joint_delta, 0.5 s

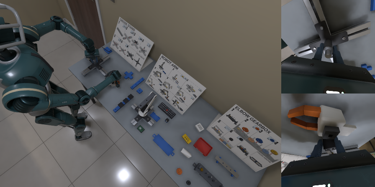R joints 43 -8 -29 45 -131 86 89, 492 59 22, -23 53 -82, -91 -41 0, 38. L joints 59 51 -79 107 -113 83 136, 415 226 85, 0 1 -100, 99 -16 0, 29. Torso joints 468. Base. Camera 438 -701 1158, 20 41 -89, 93 -35 5

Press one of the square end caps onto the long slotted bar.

R498490492502497497508490 L501500500499503503499487 B500500500
